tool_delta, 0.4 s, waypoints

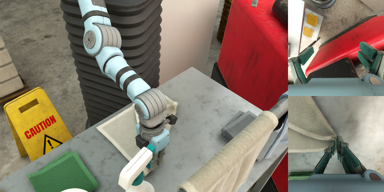R 25 670 408, 6 100 -6, 65 -8 -75, 6. L 450 450 1013, 0 100 0, 42 0 91, 120. Camera 714, -1 70 71, 100 1 0

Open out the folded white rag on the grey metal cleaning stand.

R501506508498499500501 L500500500500500500500
